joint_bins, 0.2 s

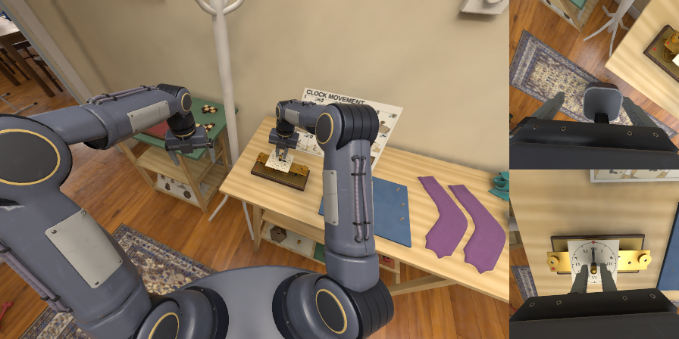R joints -12 53 -15 66 -9 63 32, 603 -187 121, 0 0 -100, -43 -90 0, 22. L joints -16 29 -1 85 -20 72 23, 496 142 250, 0 0 -100, 0 -100 0, 110. Torso joints 505. Base. Camera 50 -10 736, 62 -7 -78, -11 -99 0

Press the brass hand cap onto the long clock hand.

128 127 128 128 128 129 128 51 128 128 128 128 128 128 128 255 128 128 128 128
